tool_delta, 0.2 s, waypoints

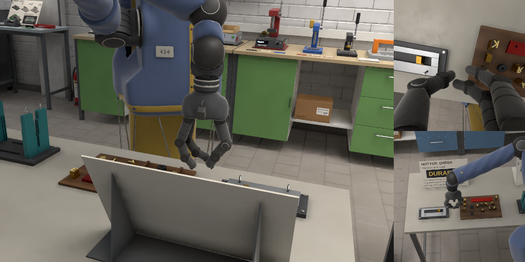R 32 398 879, 0 100 -1, -98 1 20, 7, tips 0 -20 177, 15 22 179, -15 -4 167. Base. Camera 1358, 2 35 94, 100 -4 0

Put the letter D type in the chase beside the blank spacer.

R492579511500499442499t500500500i500500500m500500500 B500500500
